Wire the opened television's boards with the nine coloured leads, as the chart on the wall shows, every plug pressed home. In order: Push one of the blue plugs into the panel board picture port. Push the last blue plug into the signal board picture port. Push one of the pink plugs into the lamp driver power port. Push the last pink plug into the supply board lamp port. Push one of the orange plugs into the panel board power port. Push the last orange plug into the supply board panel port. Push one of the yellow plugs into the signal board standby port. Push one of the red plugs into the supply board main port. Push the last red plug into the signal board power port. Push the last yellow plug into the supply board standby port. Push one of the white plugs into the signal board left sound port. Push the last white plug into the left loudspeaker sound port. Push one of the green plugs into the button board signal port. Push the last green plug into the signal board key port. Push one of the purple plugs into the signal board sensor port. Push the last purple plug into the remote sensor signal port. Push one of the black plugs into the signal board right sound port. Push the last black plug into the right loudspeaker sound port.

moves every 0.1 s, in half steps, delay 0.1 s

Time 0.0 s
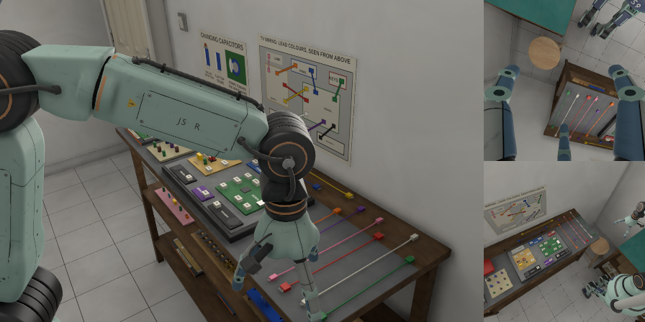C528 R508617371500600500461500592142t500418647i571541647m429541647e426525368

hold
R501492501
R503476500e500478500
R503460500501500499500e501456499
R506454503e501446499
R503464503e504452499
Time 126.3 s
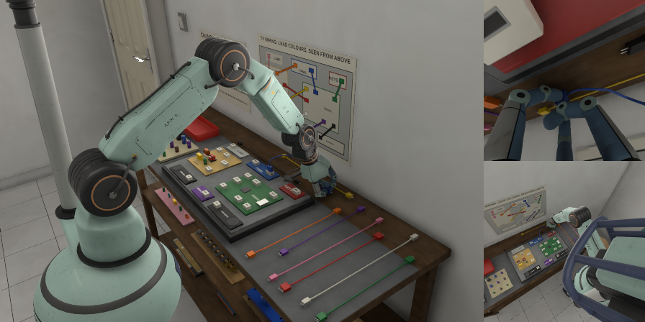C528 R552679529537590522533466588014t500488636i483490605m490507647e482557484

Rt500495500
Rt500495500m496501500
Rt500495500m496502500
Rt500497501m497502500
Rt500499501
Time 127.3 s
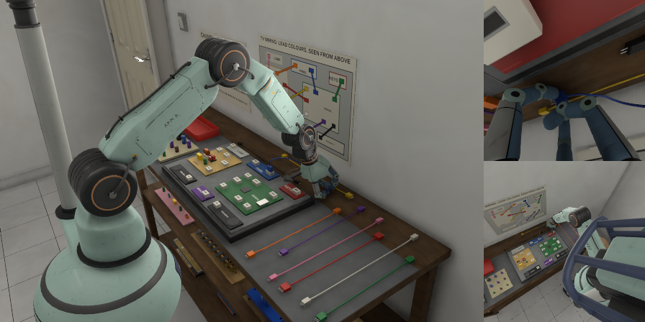C528 R552679529537590521533466588022t500481637i483490605m484510647e482557484

R500484500
R500476500
R498476501498500501500
R498484504487504499500
R499492506476510498500
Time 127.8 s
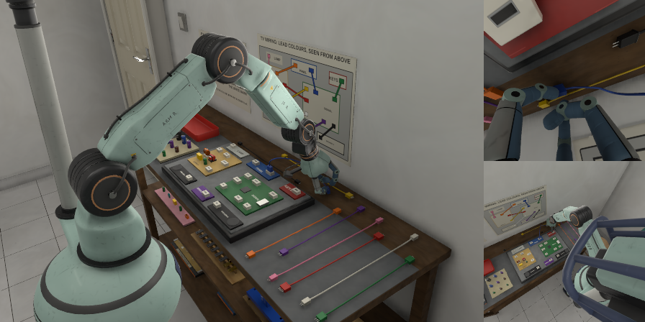C528 R552675529537591521533466588022t500482637i483490605m484510647e481554483

R503496508472512496500
R505496506471512494500
R503498508469512495500
R503498508470512497500
R503498508472512496500
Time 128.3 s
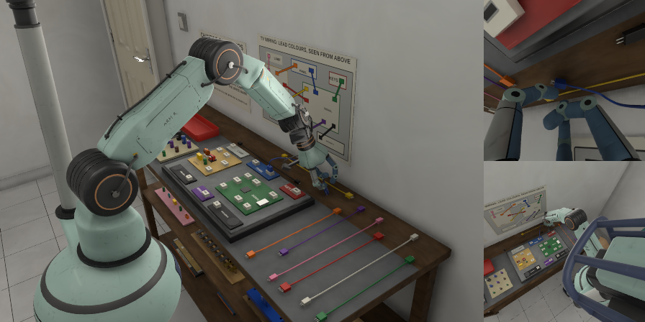C528 R553673530540591497540485590022t500482637i483490605m484510647e478558491

R501498509471512494500
R500500507469512495500
R502500506472512496500
R501500504483508497500
hold
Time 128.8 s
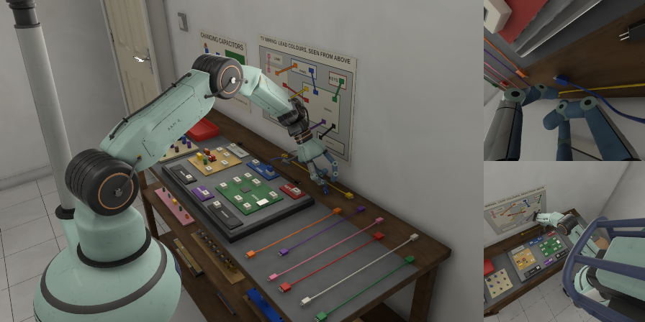C528 R553673531542584466551510585022t500482637i483490605m484510647e477571501

hold
Rt500496501m496502500
hold
Rt500497500m496502500
hold
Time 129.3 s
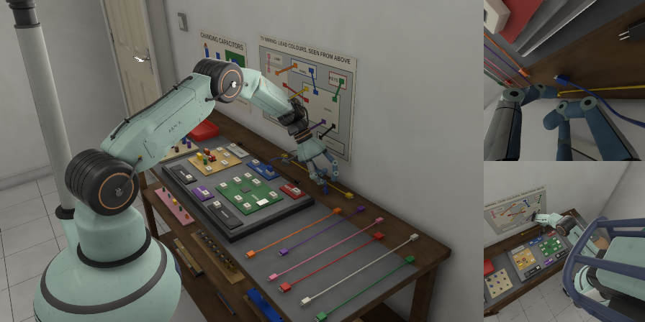C528 R553673531542583463552511585026t500479638i483490605m481511647e477573501

hold
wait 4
R495508494501512494500
R491516487503524490500
R491524491505526489500
R496530498503522490500
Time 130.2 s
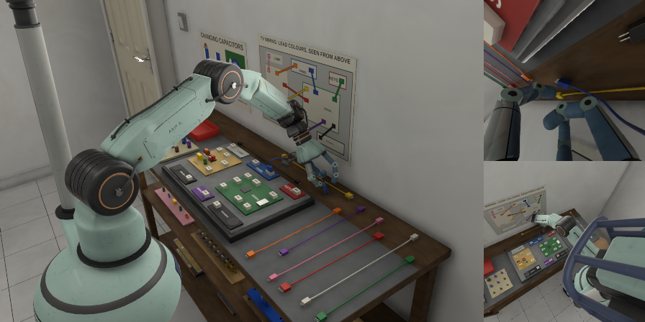C528 R552674530541582460560508580028t500478637i483490605m479512647e477574502

R497530500501514494500
R499526498
R500514500
hold
hold
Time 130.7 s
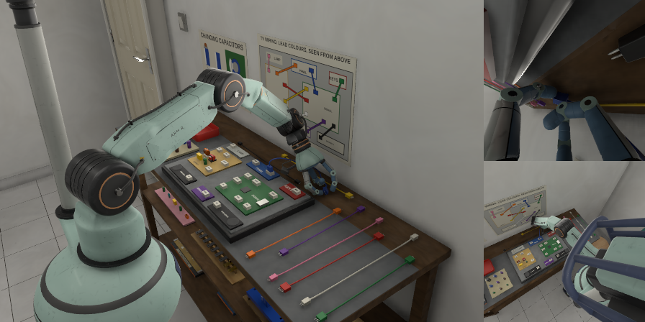C528 R552681529540581457569504572028t500478637i483490605m479512647e478580504

hold
hold
Rt500507501m504498501
hold
Rt500507500
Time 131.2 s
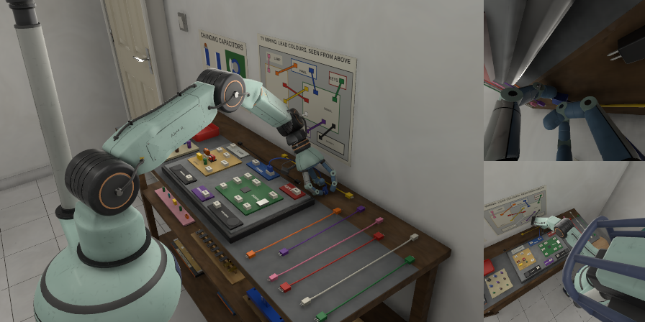C528 R552681529540581457569504573027t500479638i483490605m480512647e478580504

Rt500507499m504498500
Rm504497500
Rm505497500
Rm505497499
Rm506496498
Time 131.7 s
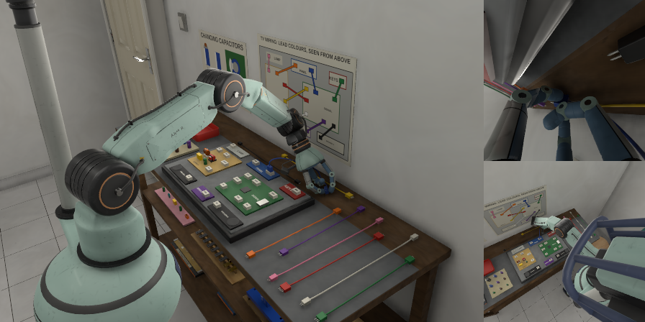C528 R552681529540581457569504573016t500489637i483490605m485509648e478580504

Rt500501498m507495497
Rm508495496
Rm507494496
Rt500502498m507494496
Rt500504498m507493496
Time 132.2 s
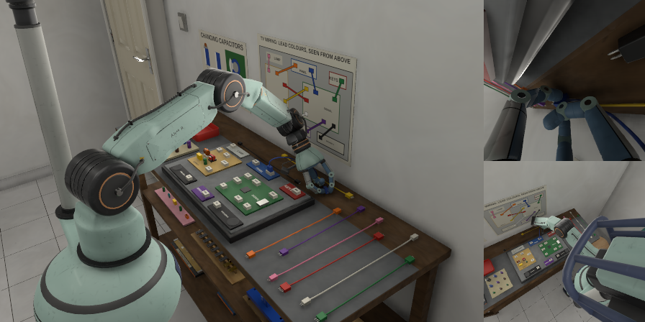C528 R552681529540581457569504573014t500488637i483490605m489507647e478580504

R500500500t500505498m508492495
R500492500t500507496m508491494
R500486500t500509495m509490494
Rt500510494m509489493
Rt500510494m508487493
